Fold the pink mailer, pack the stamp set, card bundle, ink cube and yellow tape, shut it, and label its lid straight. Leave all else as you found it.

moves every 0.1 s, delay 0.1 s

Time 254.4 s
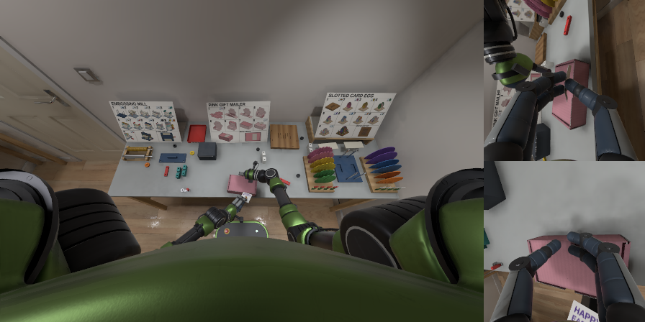C564 R505740339467590530592538488009t500486646i512513647m488512646e555653247 L503728297561545566492585449000t500509644i512495646m488495645e417644218 E500564

R503492499 L502498506500498501500
R505486499 L503497511501496502500
R508483499m500518503 L503496517501495504500
R516482498 L504495526501493505500
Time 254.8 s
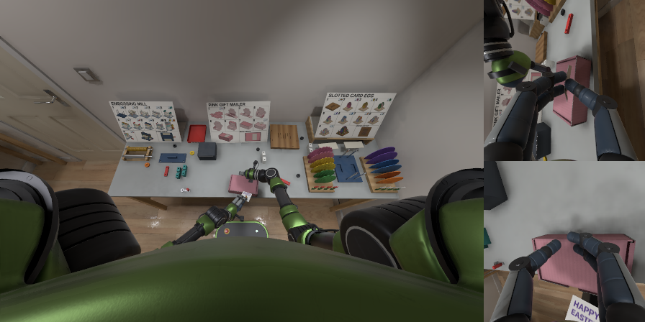C564 R506737339467590530592537488015t500486646i512513647m488524651e556653245 L503728298559545567493585449000t500509644i512495646m488495645e417645218 E500564

R524480499m500494499 L504493536500491506500
R532482498m500483497 L503495539500490506500
R537484498m500482496 L503496538500491505500
R534487498m500486496 L503499534501493505500
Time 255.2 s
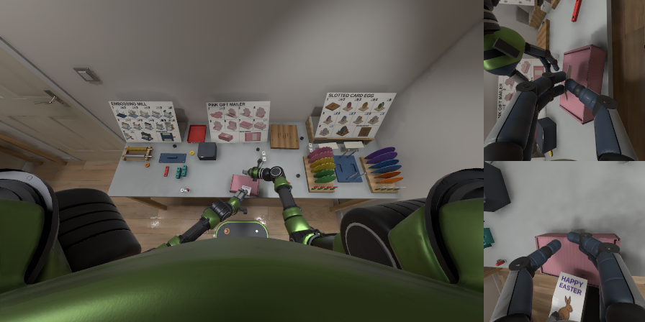C564 R512732338467590530592537488016t500486646i512513647m488527651e556653241 L504726308550548572492585448000t500509644i512495646m488495645e422647222 E500564

R527490497 L503500530501494504500
R517494497 L503500524501495503500
L502500518
L501500511500498501500
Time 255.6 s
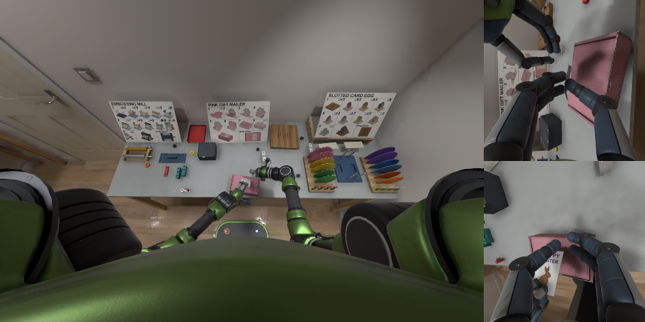C564 R522728337467590530592538488010t500486646i512513647m488514647e555653238 L504726319543550576492585448000t500509644i512495646m488495645e429650227 E500564

hold
hold
hold
hold
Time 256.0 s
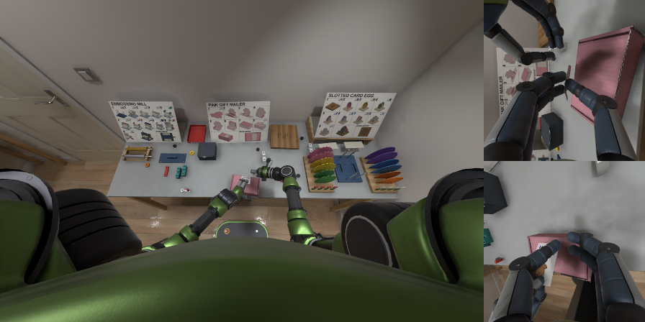C564 R522728337467590530592537488010t500486646i512513647m488513647e555653238 L505726322541550576492585448000t500509644i512495646m488495645e431650228 E500564

hold
hold
R499499499 L500499498
hold
hold
R500499499
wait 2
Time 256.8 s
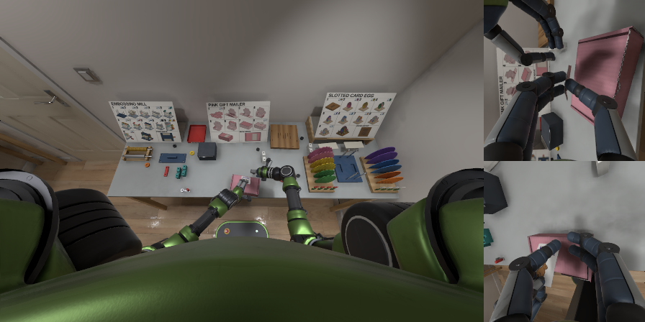C564 R522728337468590530592537488010t500486646i512513647m488513647e555653238 L505726322541550576492585448000t500509644i512495646m488495645e430650228 E500564

L503502499500501500500
R501500499 L507504498500502500500
R502500499 L510506498500503500500
R501500499 L510507498500504500500
R491500500 L507508498
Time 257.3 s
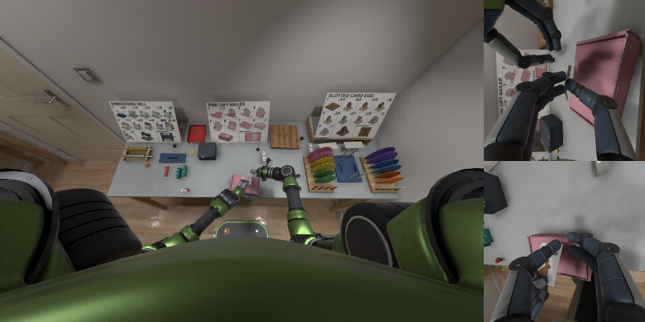C564 R522728337468590530592537488010t500486646i512513647m488513647e555653238 L506727321542550576491585448000t500509644i512495646m488495645e431651229 E500564

R479501501500501500500 L503509498
R467503501 L501510498
R464504500 L500511498
R471507498 L499511497
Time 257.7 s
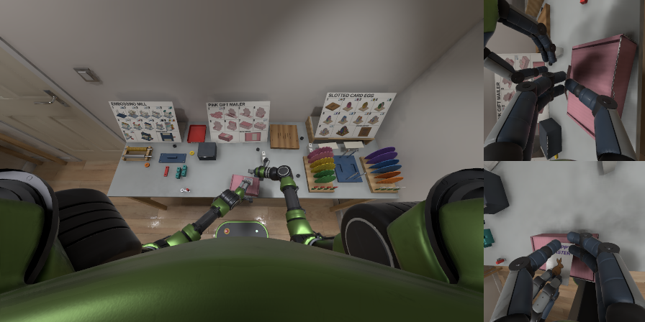C564 R517728338468590530592537488010t500486646i512513647m488513647e556653238 L508730321544550574490585449000t500509644i512495646m488495645e432651231 E500564

R483509495 L499511496
R492513494 L499510494
R497517493 L500508494
R498521494 L500505495
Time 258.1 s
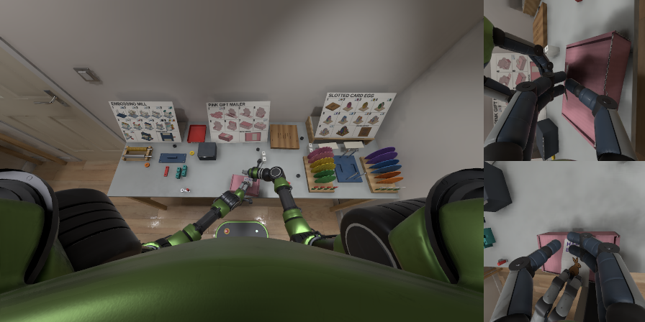C564 R510731337468590530592537487010t500486646i512513647m488513647e556653240 L508734320544550574490585448000t500509644i512495646m488495645e433651232 E500564

R498522495
R499518497
R499514498
R500509500
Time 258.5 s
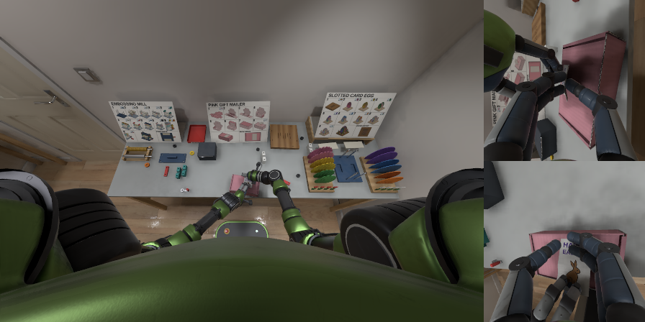C564 R509738336468590530592537487010t500486646i512513647m488513647e556653242 L508735319544550574490585448000t500509644i512495646m488495645e433651232 E500564

R500506500500501500500
Lt500496499i500504498m500503499
hold
Rm500504502
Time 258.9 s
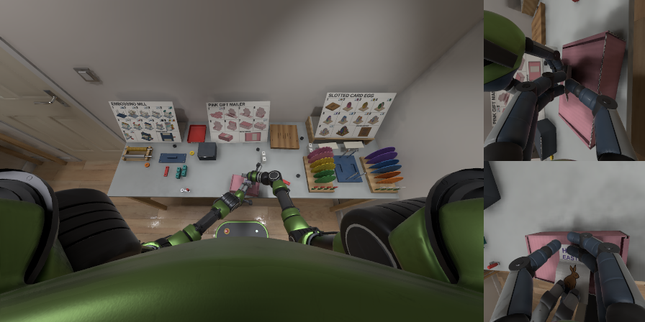C564 R509740336468590530592537487008t500486646i512513647m488510645e556653243 L508735319544550574490585448000t500509644i512495646m488496645e433651232 E500564

hold
Rm500505502
Rm500506502
Lt500498499i500502499m500502499
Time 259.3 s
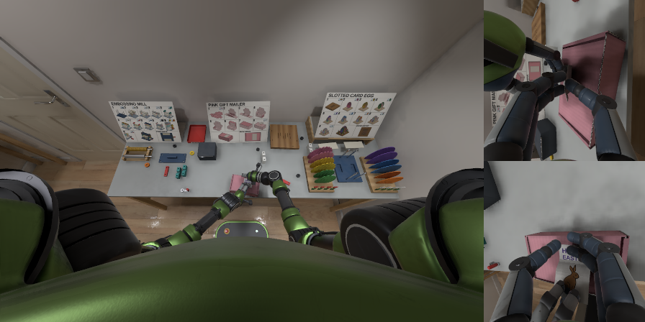C564 R509740336468590530592537487008t500486646i512513647m488510645e556653243 L508735319544550574490585448000t500509645i512494646m488496645e433651232 E500564

Rm500507503 Lt500501500i500501500m500501500
Rm500507503 Lt500502500i500498500m500498500
Rm500508504 Lt500503500i500497500m500497500
Lt500503500i500496500m500495500
